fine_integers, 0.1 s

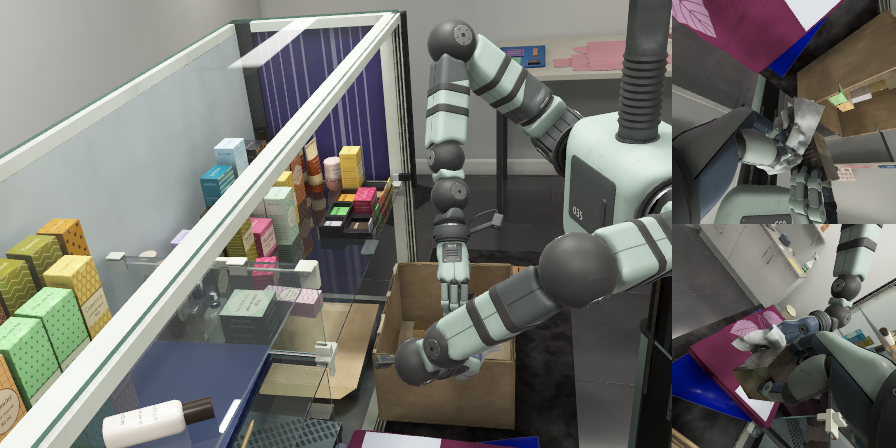R 371 5 372, 0 9 -100, 36 93 8, 45, tips 16 13 105, 16 72 106, 3 69 106, -11 68 102. L 395 57 344, -41 -91 -1, 50 -24 83, 0, tips 9 -37 103, 18 -41 105, 3 -43 108, -10 -38 102. Base. Camera 702 966 1093, -11 -88 -46, -98 19 -11
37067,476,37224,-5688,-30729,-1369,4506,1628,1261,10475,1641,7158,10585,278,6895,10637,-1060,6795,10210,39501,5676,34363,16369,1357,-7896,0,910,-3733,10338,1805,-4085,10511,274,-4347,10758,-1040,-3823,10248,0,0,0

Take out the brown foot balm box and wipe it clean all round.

37064,486,37244,-5693,-30725,-1369,3042,1611,4416,9560,1696,6085,10559,324,5139,10193,-995,6461,10123,39444,5454,34298,16377,1352,-7891,0,1597,-6416,8873,1527,-2357,9635,447,-2913,9949,-1038,-3839,10243,2,9,2
